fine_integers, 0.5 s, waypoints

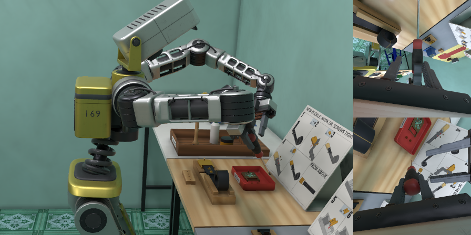R 455 -49 1016, 57 27 -78, 46 68 57, 29. L 478 4 1026, -32 -63 -71, 57 -72 40, 48. Base. Camera -74 -1634 1528, 16 95 -26, 99 -15 6
45455,-4921,101611,8788,24331,6570,2931,47756,396,102612,23841,6274,-6736,4768,0,0,0

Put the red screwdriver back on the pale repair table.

45433,-4921,101653,8794,24311,6607,1827,46895,-4048,100370,23608,8343,-7693,4768,-8,-1,0
